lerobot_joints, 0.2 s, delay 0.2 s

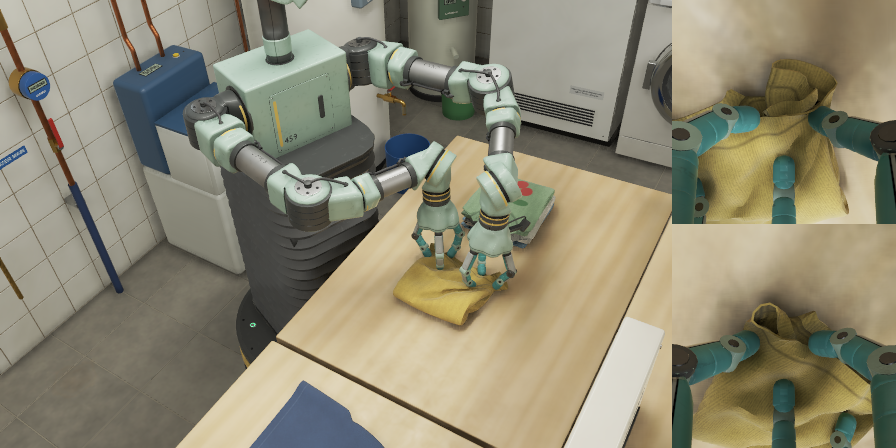R joints 85 -3 -90 81 113 -113 99, 499 94 824, 14 -6 -99, 92 38 11, 42, tips 0 -29 146, 25 15 146, -25 14 147. L joints 96 22 -108 70 -99 83 45, 613 123 825, 3 -13 -99, 91 41 -3, 42, tips 0 29 147, 25 -14 147, -25 -15 146. Torso joints 268. Base. Camera 1344 -623 1900, -66 36 -65, 55 83 -9
{"right_j1.pos": 85.2, "right_j2.pos": -3.1, "right_j3.pos": -89.6, "right_j4.pos": 81.1, "right_j5.pos": 113.4, "right_j6.pos": -112.9, "right_j7.pos": 98.8, "right_grip.pos": 29, "right_thumb_x.pos": 0.0, "right_thumb_y.pos": -28.9, "right_thumb_z.pos": 146.5, "right_index_x.pos": 25.0, "right_index_y.pos": 14.8, "right_index_z.pos": 146.3, "right_middle_x.pos": -25.0, "right_middle_y.pos": 14.4, "right_middle_z.pos": 146.8, "left_j1.pos": 95.8, "left_j2.pos": 22.0, "left_j3.pos": -108.1, "left_j4.pos": 69.8, "left_j5.pos": -99.2, "left_j6.pos": 83.1, "left_j7.pos": 44.7, "left_grip.pos": 29, "left_thumb_x.pos": 0.0, "left_thumb_y.pos": 29.0, "left_thumb_z.pos": 146.7, "left_index_x.pos": 25.0, "left_index_y.pos": -14.4, "left_index_z.pos": 146.6, "left_middle_x.pos": -25.1, "left_middle_y.pos": -14.5, "left_middle_z.pos": 146.4, "t1.pos": 268.4, "forward.pos": 0.0, "left.pos": 0.0, "turn_left.pos": 0.0}

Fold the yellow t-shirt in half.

{"right_j1.pos": 84.7, "right_j2.pos": -3.2, "right_j3.pos": -89.7, "right_j4.pos": 80.9, "right_j5.pos": 112.8, "right_j6.pos": -112.7, "right_j7.pos": 98.5, "right_grip.pos": 30, "right_thumb_x.pos": 0.0, "right_thumb_y.pos": -29.1, "right_thumb_z.pos": 146.5, "right_index_x.pos": 25.0, "right_index_y.pos": 15.0, "right_index_z.pos": 146.3, "right_middle_x.pos": -25.0, "right_middle_y.pos": 15.0, "right_middle_z.pos": 146.8, "left_j1.pos": 95.4, "left_j2.pos": 22.0, "left_j3.pos": -108.1, "left_j4.pos": 69.7, "left_j5.pos": -99.3, "left_j6.pos": 82.9, "left_j7.pos": 44.9, "left_grip.pos": 30, "left_thumb_x.pos": 0.0, "left_thumb_y.pos": 29.2, "left_thumb_z.pos": 146.7, "left_index_x.pos": 25.5, "left_index_y.pos": -14.5, "left_index_z.pos": 146.6, "left_middle_x.pos": -25.2, "left_middle_y.pos": -14.7, "left_middle_z.pos": 146.4, "t1.pos": 268.4, "forward.pos": -0.1, "left.pos": 0.2, "turn_left.pos": 0.0}
